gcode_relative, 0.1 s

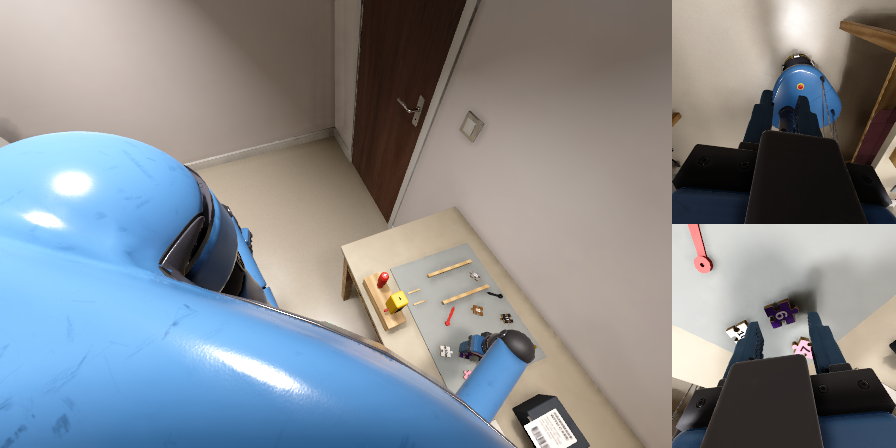R 362 -316 60, 0 -1 -100, 13 -99 1, 52. L 219 471 205, 0 0 -100, 64 -77 0, 26. Base. Camera 89 35 948, 45 27 -85, 52 -86 0

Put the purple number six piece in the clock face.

T1 G91 G1 X0.0 Y0.0 Z0.0 A0.0 B0.0 C2.6 S51.6
